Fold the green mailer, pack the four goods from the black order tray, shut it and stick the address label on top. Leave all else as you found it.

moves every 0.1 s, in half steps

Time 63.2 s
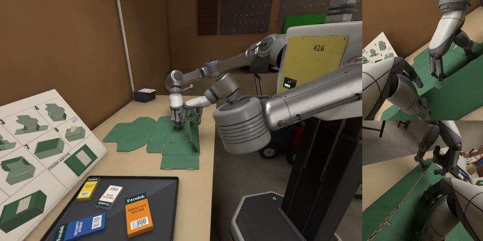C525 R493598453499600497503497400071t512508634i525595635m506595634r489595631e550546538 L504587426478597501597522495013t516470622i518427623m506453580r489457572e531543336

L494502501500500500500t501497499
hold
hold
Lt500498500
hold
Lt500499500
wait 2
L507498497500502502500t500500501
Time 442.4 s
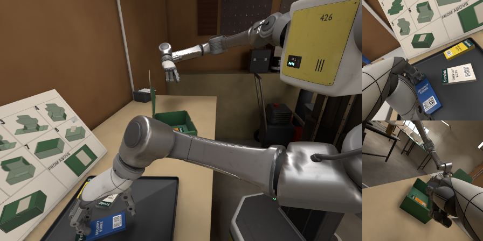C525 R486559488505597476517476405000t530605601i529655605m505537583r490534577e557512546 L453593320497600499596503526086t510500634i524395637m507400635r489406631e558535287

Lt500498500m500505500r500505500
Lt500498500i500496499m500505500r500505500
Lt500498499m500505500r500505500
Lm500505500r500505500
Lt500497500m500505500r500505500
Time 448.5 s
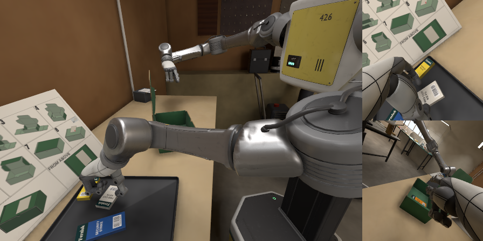C525 R486560488505597476517476405000t530605601i529655605m505537583r490534577e557512546 L444597340500600500598500479029t515481622i516418623m506453580r489456571e548531297

L503510497
hold
L502500498
hold
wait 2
L504500499
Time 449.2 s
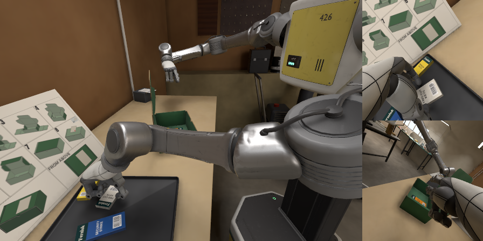C525 R486560488505597476517476405000t530605601i529655605m505537583r490534577e557512546 L444599340500600500598500479029t515481622i516418623m506453580r489456571e548532298

L504502499
L502504498
hold
L502502500
L504502501
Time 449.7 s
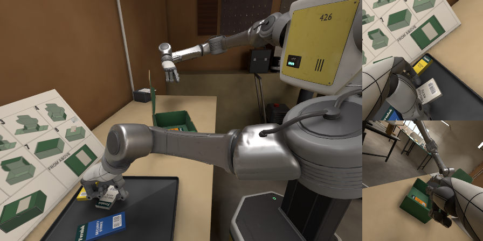C525 R486560488505597476517476405000t530605601i529655605m505537583r490534577e557512546 L444600340500600500598500479029t515481622i516418623m506453580r489456571e548532298

L504504499
L503504497
hold
L502504498
hold
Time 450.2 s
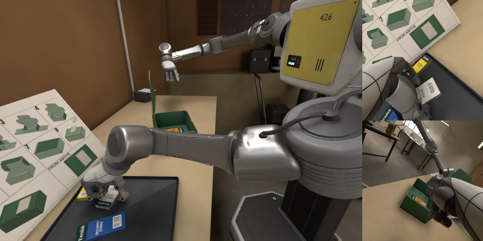C525 R486559488505597476517476405000t530605601i529655605m505537583r490534577e557512546 L444601340500600500598500479029t515481622i517418623m506453580r489456571e548533299

L502498498i500500501
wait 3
Li500499501
hold
Lt500499500i500502500
Lt501496500i501505500
hold
Lt501496500i501505500
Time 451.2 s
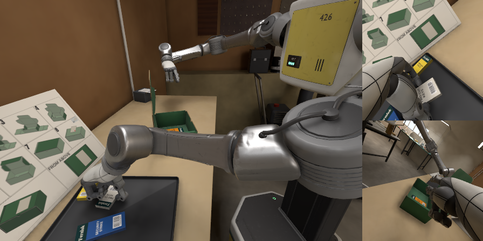C525 R486560488505597476517476405000t530605601i529655605m505537583r490534577e557512546 L444601340500600500598500479024t515478622i517422623m506453580r489456571e548533299

Lt500501500i500501500
L504500499t500498500i500504499m500500498r500500499
Lt500496499i500505498m501500496r500500497
Lt500495499
L502500498t500495499m500500497r500500497
L502500498m500500497r500500497
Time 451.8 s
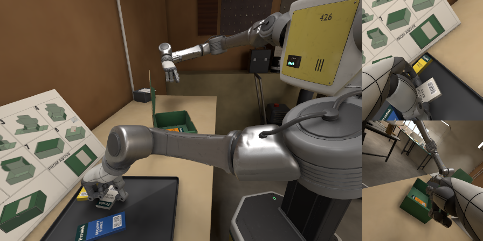C525 R486560488505597476517476405000t530605601i529655605m505537583r490534577e557512546 L444601340500600500598500479023t515478622i517424623m507453576r489456568e548533299

Lt500495500i500504500m500500497r500500497
L502502498t500495500m500500497r500500497
Lm500500497r500499497
hold
Lt500495499m500499498r500499498
hold
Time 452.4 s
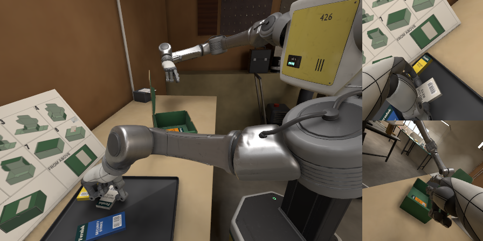C525 R486560488505597476517476405000t530605601i529655605m505537583r490534577e557512546 L444601340500600500598500479023t515478622i517424623m507452570r489455562e548533299

hold
hold
L504500499
hold
L502502498
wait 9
L505502497501500504500
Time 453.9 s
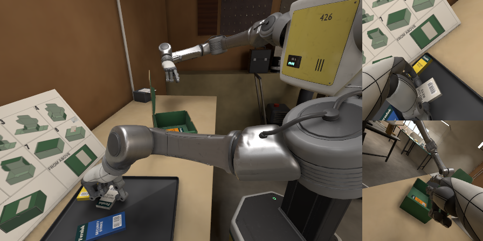C525 R486560488505597476517476405000t530605601i529655605m505537583r490534577e557512546 L444601340499600500598501479023t515478622i517424623m507452570r489455562e548533299

L505502497502500509500
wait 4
L502502498
hold
hold
L502500498
L502496498
L502492498
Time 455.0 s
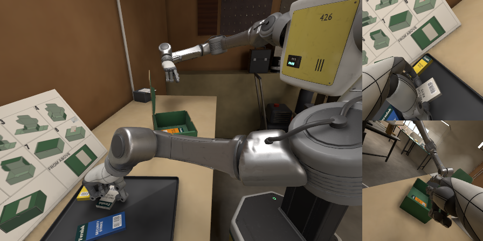C525 R486560488505597476517476405000t530605601i529655605m505537583r490534577e557512546 L444601340496600501598504479023t515477622i517423624m507452570r489455562e550534297

L502488498
L502484498
L502484498t500496499m500500499r500499500
Lt500496499
L502494498t500496499i501505498
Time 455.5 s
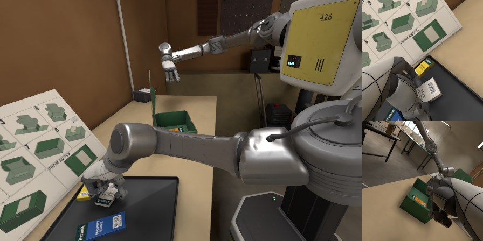C525 R486559488505597476517476405000t530605601i529655605m505537583r490534577e557512546 L444598340496600501598504479023t515477622i517423624m507452570r489454562e550533297

Lt499496500
Lt500496500
L504498499t500495499
L515494499500498500500t500495499
L526492502500496500500t500495499
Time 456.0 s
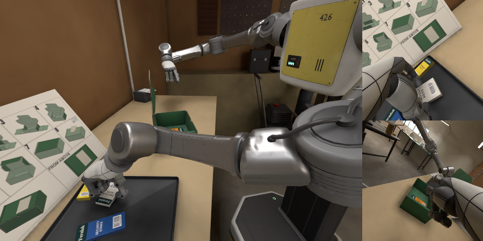C525 R486560488505597476517476405000t530605601i529655605m505537583r490534577e557512546 L444598340496600501598504479024t515478622i517424623m507452569r489454562e550533296

L538488504502494500500t499495499i500504499
L546488504502492500500t499495499
L550490505500492500500t500495499
L554496506500490500500t500495499
L556496506500490500500t500495499
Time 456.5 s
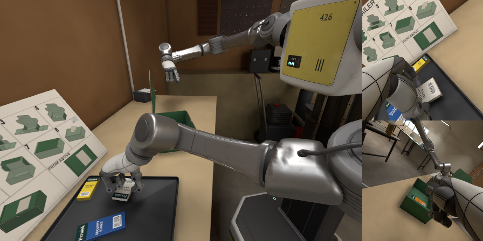C525 R486560488505597476517476405000t530605601i529655605m505537583r490534577e557512546 L457595342495600501599505487024t515478622i517424623m507452569r489454562e558537289

L558496507500490498500t500495499e525510481
L558496505500490498500t500495499
L556496506500490498500t500495499
L550496507500492498500t500495499
L542498505500492498500t500495499
